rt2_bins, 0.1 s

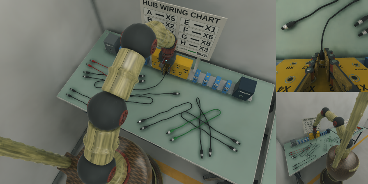R 695 6 920, -1 0 -100, -1 100 0, 14. Base. Camera 76 -202 1923, 37 27 -89, 44 -89 -9

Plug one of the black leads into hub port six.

0 127 128 128 128 128 128 241 128 128 128
